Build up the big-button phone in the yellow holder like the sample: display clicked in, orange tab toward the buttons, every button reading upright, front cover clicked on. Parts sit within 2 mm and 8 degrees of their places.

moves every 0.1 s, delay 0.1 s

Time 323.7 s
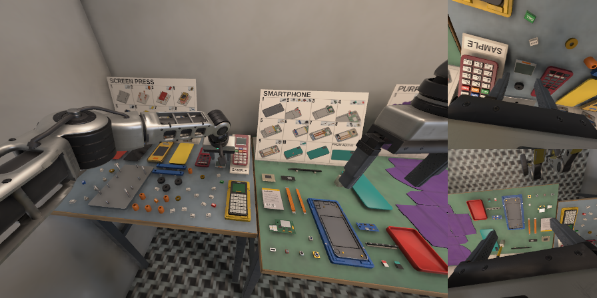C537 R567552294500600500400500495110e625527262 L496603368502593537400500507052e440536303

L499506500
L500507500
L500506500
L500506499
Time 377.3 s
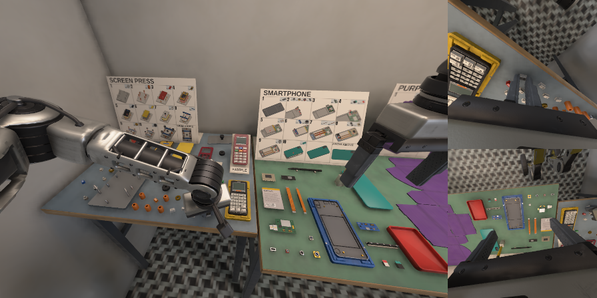C537 R568552294500600500400500495110e625526262 L487610312493597523405500468013e424530299

hold
L500500500500500500495
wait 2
L500499500
L501494501
L503486501
L511482502498505498500
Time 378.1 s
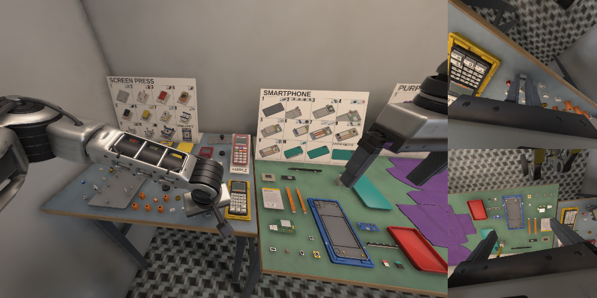C537 R568552294500600500400500495110e625526262 L488608312493597523405500468012e424529299

L525481505494514494500
L534484506490520490500e504498501
L537491505489521490500
L535497504490519491500
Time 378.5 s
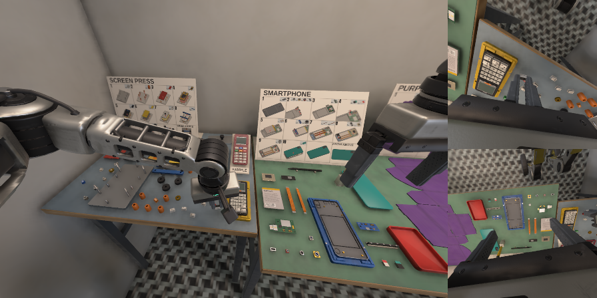C537 R568552294500600500400500495110e625527262 L499601314507599513401508489012e427529300

L530501503491516493500
L521502503494511495500
L511504501497506498500
L504504500499502499500
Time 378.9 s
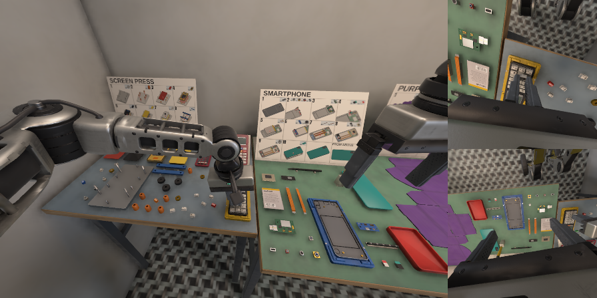C537 R568552294500600500400500495110e625527262 L510601315516599500402516508012e431533301

hold
L500501501
L500500501
L500500501
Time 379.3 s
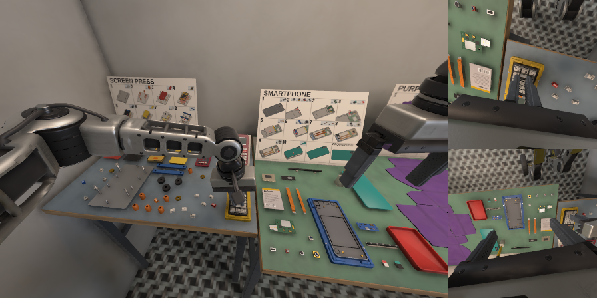C537 R568552294500600500400500495110e625527262 L511602315517598498402517509012e432534301

L500500501
hold
hold
L501503499
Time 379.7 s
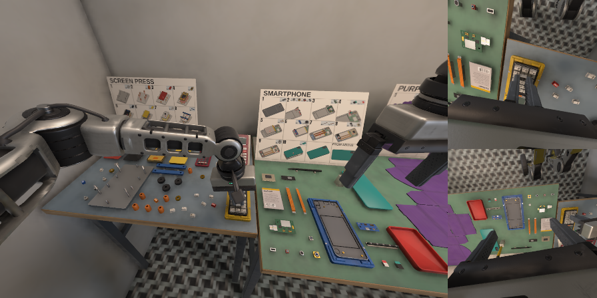C537 R568552294500600500400500495110e625527262 L511602316517598498402517509012e432534302

L501506499
L500506500
L499505500
L500504500
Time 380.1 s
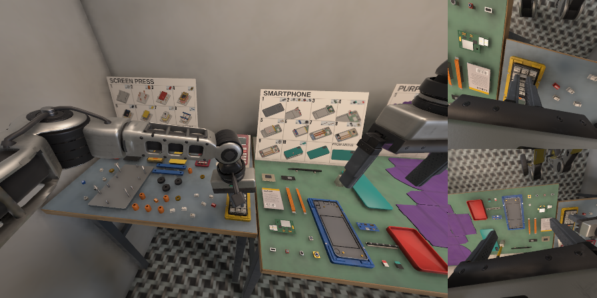C537 R568552294500600500400500495110e625527262 L511604316517599498402517509012e432536302

hold
L500501500
L499501501
L499500502
hold
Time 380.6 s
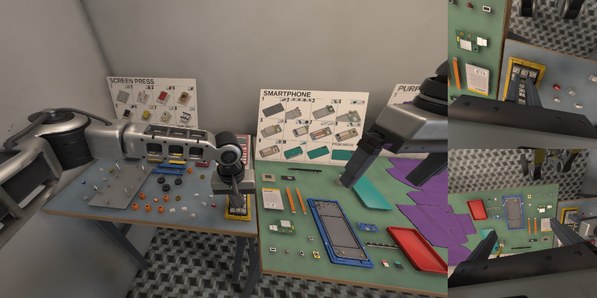C537 R568552294500600500400500495110e625527262 L511605316517598498402517509012e432536302

hold
L500499500
hold
L500500500
hold
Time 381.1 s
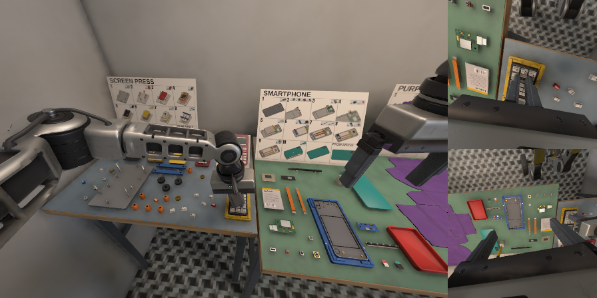C537 R568552294500600500400500495110e625527262 L511605316517598499402517509012e432536302

hold
L500501500500500500514
L500500500500500500507
hold
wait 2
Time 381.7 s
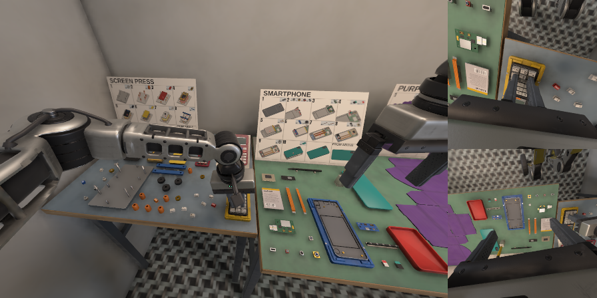C537 R568552294500600500400500495110e625527262 L511605316517598498402517509019e432536302

hold
L499499500
L499497500
L494494500501500501500
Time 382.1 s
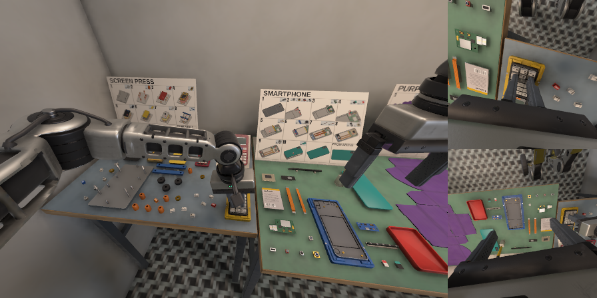C537 R568552294500600500400500495110e625527262 L510605316517598499402517509019e432536301

L486492500502499502500
L473494500505498503500e478487495
L457498502507497504500e467486491
L447500503509497505500e461489487
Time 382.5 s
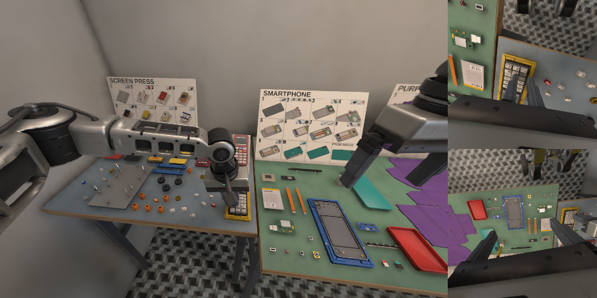C537 R567552294500600500400500495110e625527262 L504602316515599503401514508019e427532300

L444501503509496506500e461489484
L448501502508496506500
L454500503508496505500
L462502504507497504500
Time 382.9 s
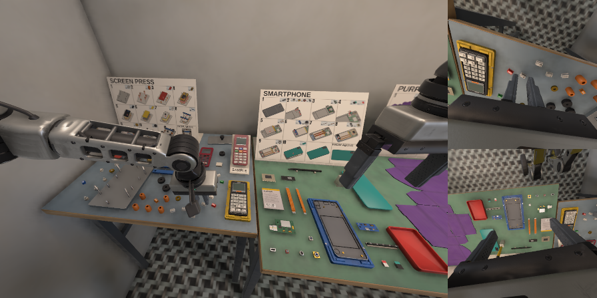C537 R568552294500600500400500495110e625527262 L478602317505598518400505503019e406528291

L472507503504498504500
L483509501502498503500
L493508499
L498506499
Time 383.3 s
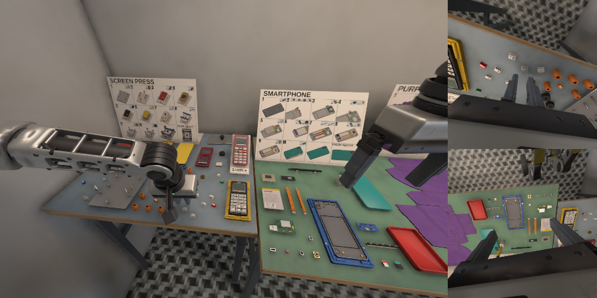C537 R568552294500600500400500495110e625527262 L468605318500597524400500500019e402528288

L501503499
hold
hold
hold
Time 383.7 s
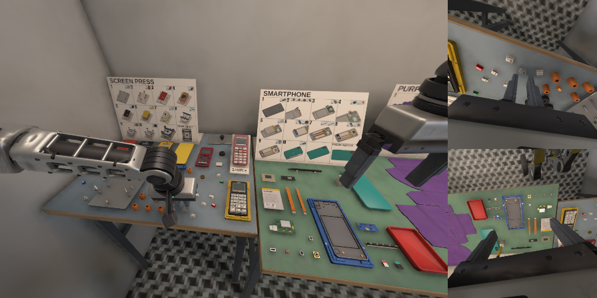C537 R568552294500600500400500495110e625527262 L468606317500597524400500500019e402529288

hold
L501506499501501500500
L501511497
L501510497500501500500
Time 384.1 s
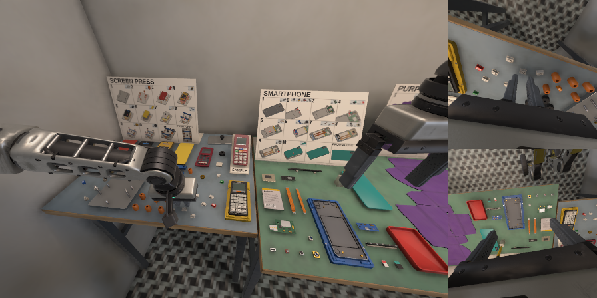C537 R568552294500600500400500495110e625527262 L468608317500597525400500501019e402531289

L501506498
hold
hold
hold
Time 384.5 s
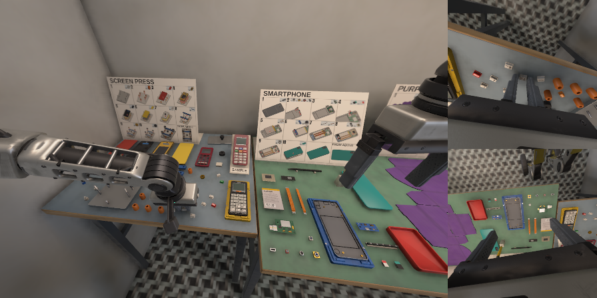C537 R568552294500600500400500495110e625527262 L468610316500597524400500501019e402532289

L500499501
hold
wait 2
L500500500500500500492
hold
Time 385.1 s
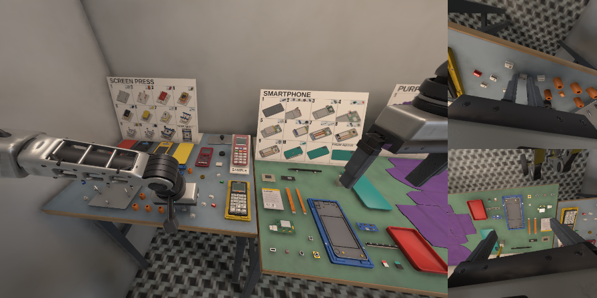C537 R568552294500600500400500495110e625527262 L468610317500597524400500501013e402532289

L500500500500500500494
hold
hold
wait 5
L501495500
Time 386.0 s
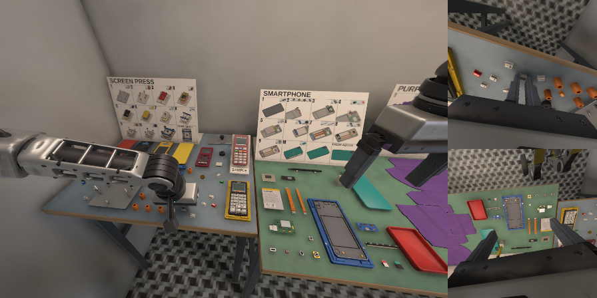C537 R568552294500600500400500495110e625527262 L468610317500597524400500501012e402532289

L502487500e501489500
L513482500498501499500
L530483498494502497500
L543487498491503495500
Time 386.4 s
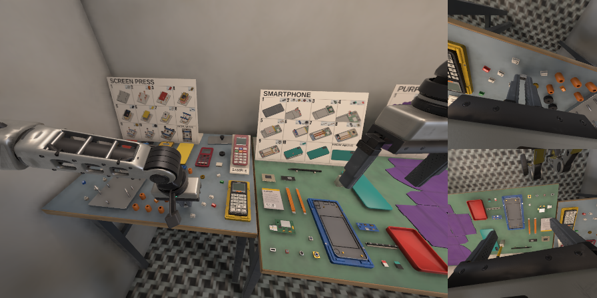C537 R568552294500600500400500495110e625527262 L475603317503598521400502503012e406528291

L551493498490505493500
L552498498490505493500e536507517
L547499499491503494500e535506514
L539499500493502495500
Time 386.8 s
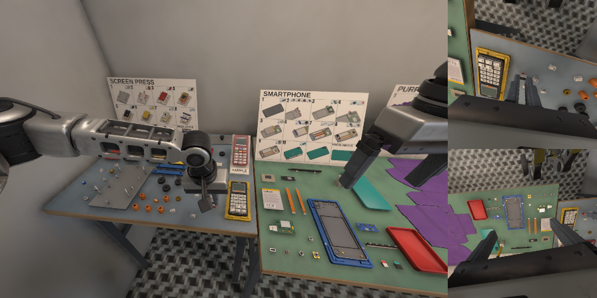C537 R568553294500600500400500495110e625527262 L494602316511599507401511508012e417530297

L531499501494502496500
L521501501496502497500
L511504499498501498500
L504504499
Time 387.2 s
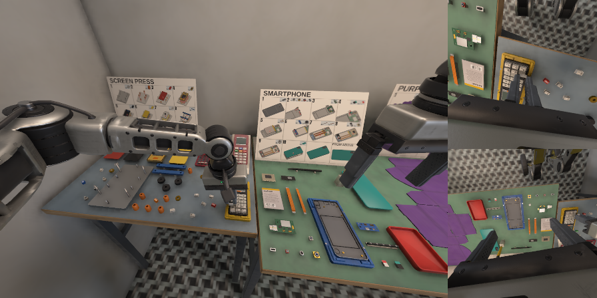C537 R567552294500600500400500495110e625527262 L506602316517599499402517509012e428533301

hold
L500501500
hold
L500500499
hold
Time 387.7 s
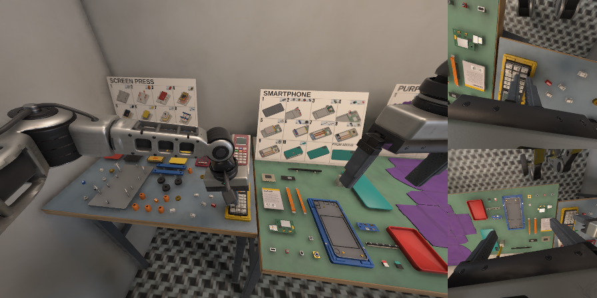C537 R568552294500600500400500495110e625527262 L506603316517598499402517509012e428534301

hold
hold
L500502501
L501504501
L501505500
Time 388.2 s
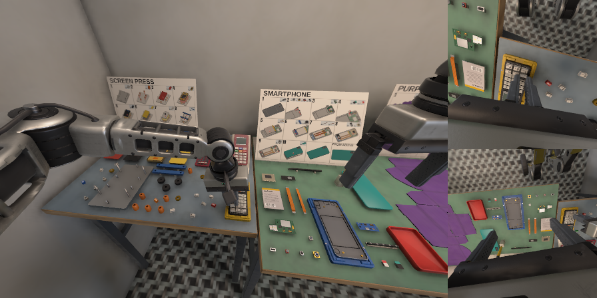C537 R568552294500600500400500495110e625527262 L507603316517598499402517509012e428534301

L500504500
L500503500
L500503500
hold
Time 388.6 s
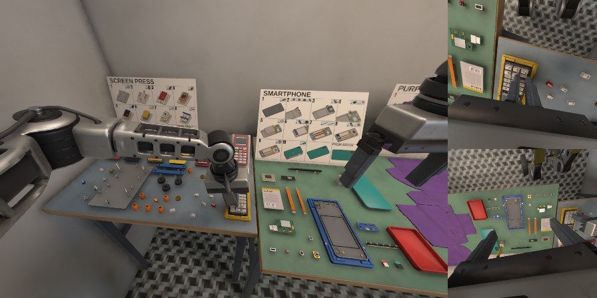C537 R568552294500600500400500495110e625527262 L507605316517598499402517509012e429535301

L499501501
hold
L499500501
hold
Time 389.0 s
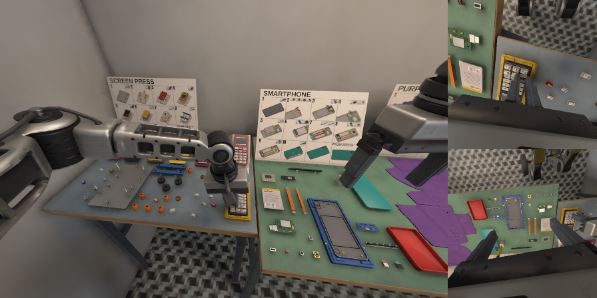C537 R568552294500600500400500495110e625527262 L506605317517598499402517509012e429535301

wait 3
L499500500
hold
hold
L500501500500500500514
L500501500500500500507
L500500500
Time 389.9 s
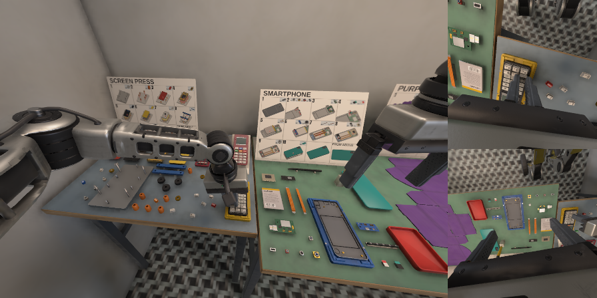C537 R568552294500600500400500495110e625527262 L506605317518598499402518509024e428535301

hold
hold
hold
L500498500
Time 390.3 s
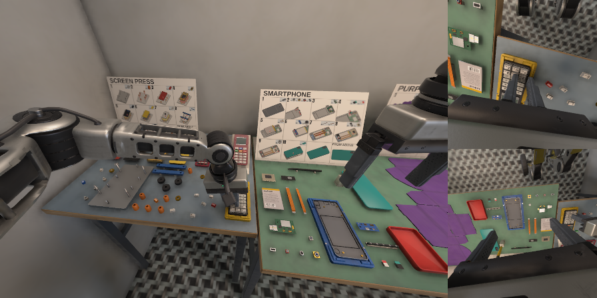C537 R568552294500600500400500495110e625527262 L506605317518598499402518509019e428535301

L500495500
L495493500501500501500
L486491499503501502500
L473492497506501504500
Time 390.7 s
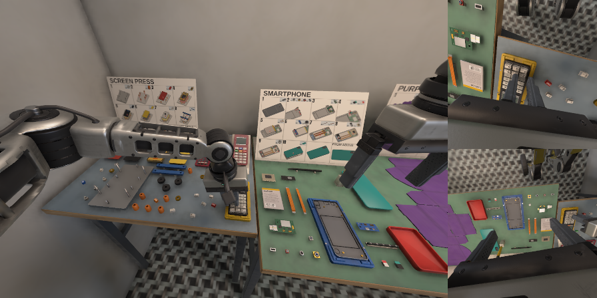C537 R567552294500600500400500495110e625527262 L505603316516599500402516510019e426533300

L457497494510501506500e468482489
L452499493511501506500
L458499494511501505500
L466499495509501505500
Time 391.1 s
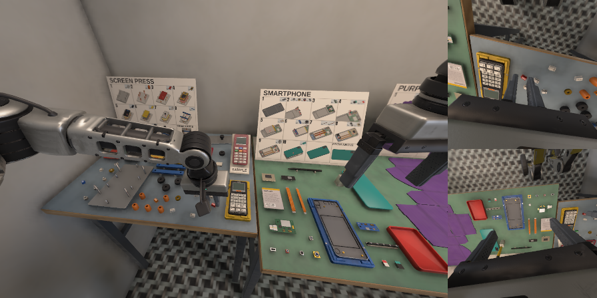C537 R568552294500600500400500495110e625527262 L487601314509599514401507513019e412527294

L473501496507500505500
L481502497505500503500
L490504498
L496504499501500501500
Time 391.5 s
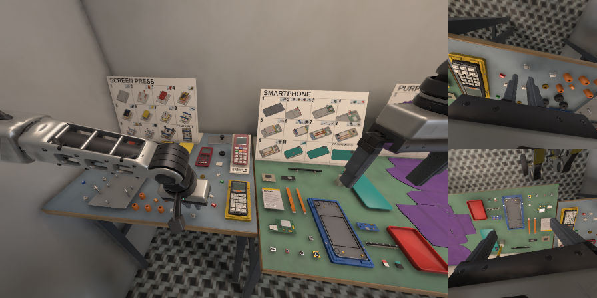C537 R568552294500600500400500495110e625527262 L477601312504597523401501514019e407526291

L499503500
L500501499
hold
hold
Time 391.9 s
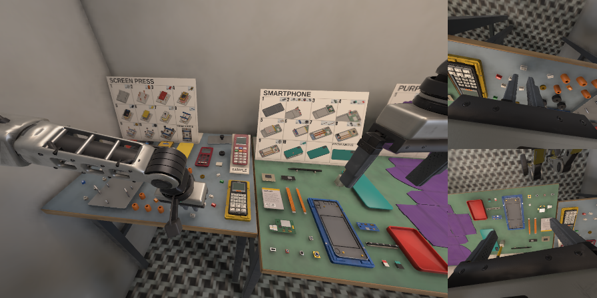C537 R568552294500600500400500495110e625527262 L476602312503597524401500514019e406527291

hold
hold
L499500499
L499501499
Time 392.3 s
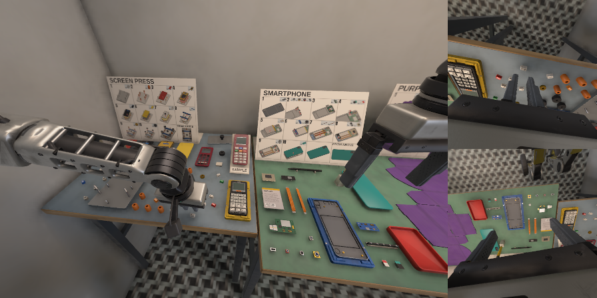C537 R568552294500600500400500495110e625527262 L476602312503597524401500514019e406527291

L499503499500499500500
L500504500
L500505500
L500505500
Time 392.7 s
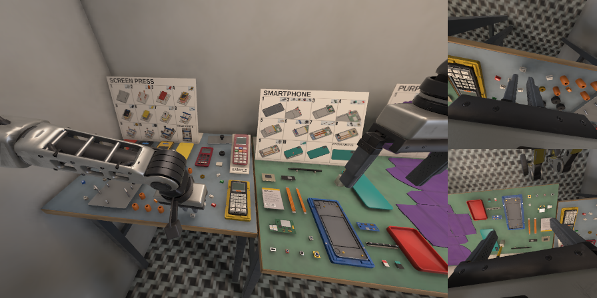C537 R568552294500600500400500495110e625527262 L476603311503597524401500513019e406527291

L500506499
L500506500
L500506500
L500506500
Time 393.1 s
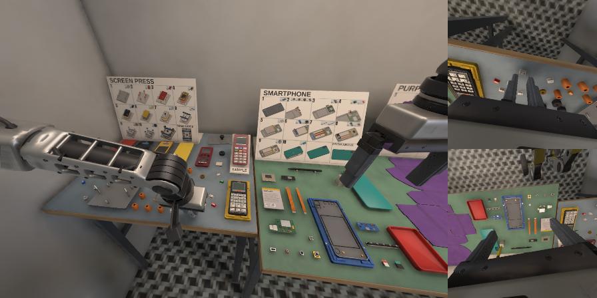C537 R568552294500600500400500495110e625527262 L476606311503597524401500513019e406529291

L500506500
L500505501
L500505501e501500501
L500505500e501499501
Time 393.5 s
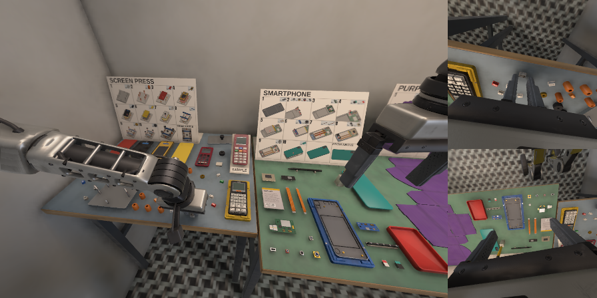C537 R568552294500600500400500495110e625526262 L476609311503597524401500513019e407530292

L500503500
hold
hold
L500500500500500500492
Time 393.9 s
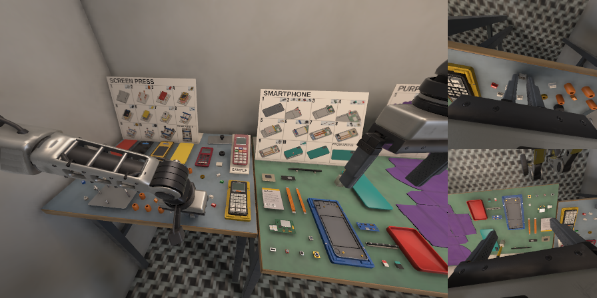C537 R568552294500600500400500495110e625527262 L476610311503597524401500513019e407530292

hold
L500501500500500500494
hold
L500500500
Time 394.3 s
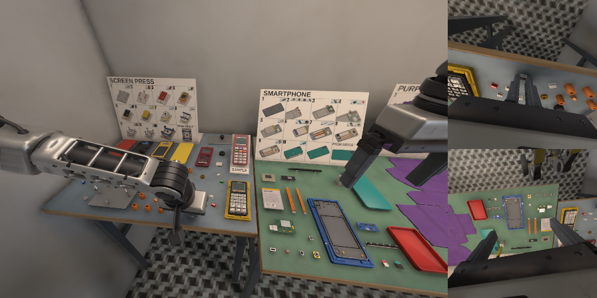C537 R568552294500600500400500495110e625527262 L476610311503597524401500513012e407531292

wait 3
L500499500
L500493500
L501484500
L514480502497500499500
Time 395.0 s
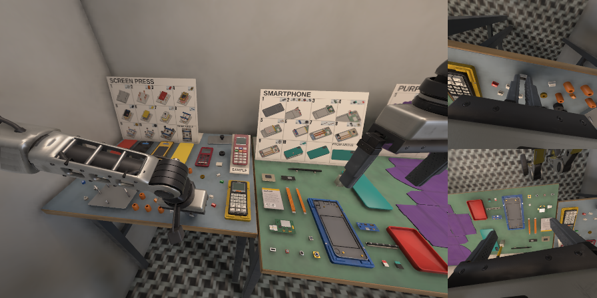C537 R568552294500600500400500495110e625527262 L476608311503597524401500513012e407530292

L533480505493500497500
L548486507491500495500
L554494508490500494500e540505517
L552498509490499494500e542508515
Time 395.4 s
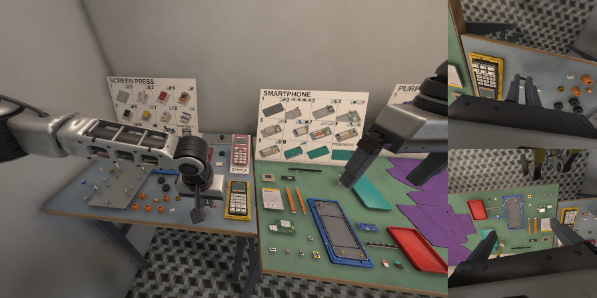C537 R567552294500600500400500495110e625527262 L494601314509599512401508512012e420528298

L548499510491499495500e537511511
L540500508493499495500e530509507
L531499505494499496500
L520500502496500497500
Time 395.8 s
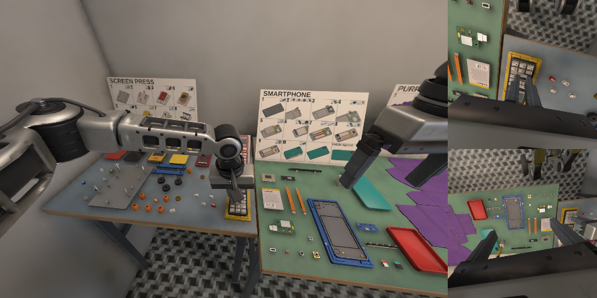C537 R568552294500600500400500495110e625527262 L512600318516599500402516509012e434532302

L511504501
L504506501
L501504501
L500502500
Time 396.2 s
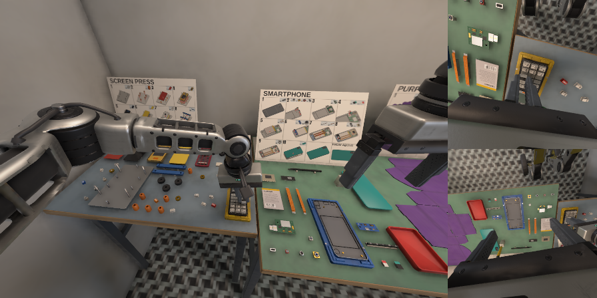C537 R568552294500600500400500495110e625527262 L515602318517599498402517510012e437534302

hold
hold
L500501499
L500504500
L500507500
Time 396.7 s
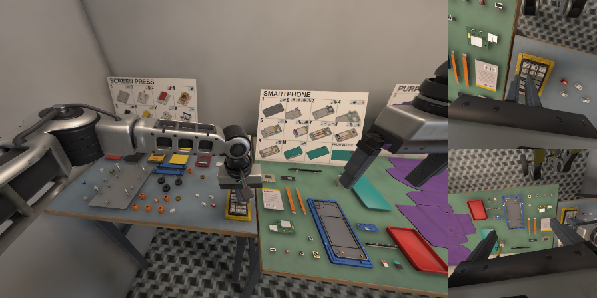C537 R568552294500600500400500495110e625527262 L515603318517599499402517509012e437535302

L501507500
L501505499
L500503500
hold
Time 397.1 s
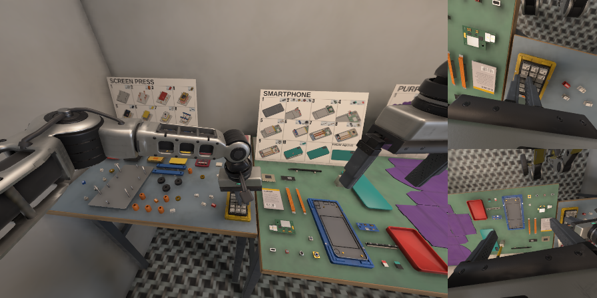C537 R568552294500600500400500495110e625527262 L515605318517599499402517510012e437536302

L500501501
L500500502
L499500502
hold
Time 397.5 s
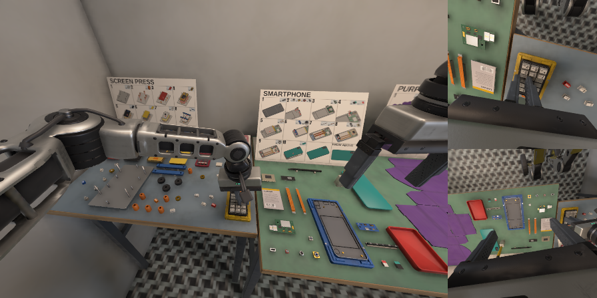C537 R568552294500600500400500495110e625527262 L515606319517599498402517510012e437536302

hold
L500500500
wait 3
L500500500500500500514
L500500500500500500507
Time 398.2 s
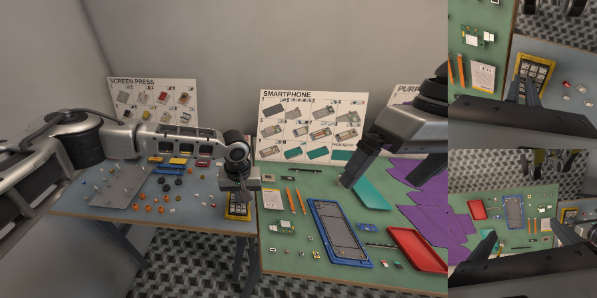C537 R568552294500600500400500495110e625527262 L515605319517598499402517510026e437536302

hold
hold
hold
hold
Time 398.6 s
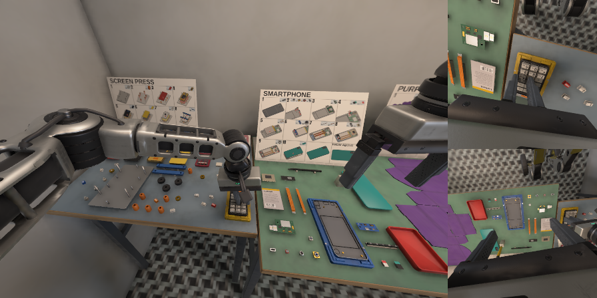C537 R568552294500600500400500495110e625527262 L515606319517599499402517510019e437536302

L499499501
L499496501
L498488501
L496477502
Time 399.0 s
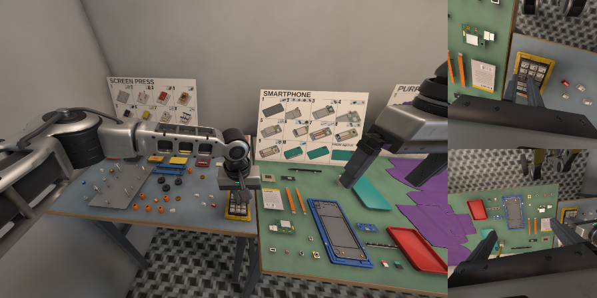C537 R568552294500600500400500495110e625527262 L515604319517599498402517509019e437536302

L484474505500498500500
L466478511501496501500e470483494
L451487515503494502500
L443495516503494502500
